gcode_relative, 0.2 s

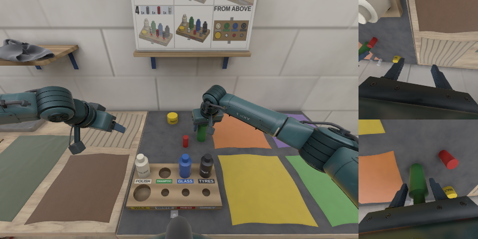R 615 -103 915, 34 6 -94, -18 98 0, 57. L 503 231 1015, 56 -15 -82, 26 97 0, 70. Base. Head 0 39. Camera 115 0 1365, 78 0 -63, 0 -100 0

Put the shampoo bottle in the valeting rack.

T1 G91 G1 X0.0 Y0.0 Z0.0 A0.0 B0.0 C0.0 S19.2
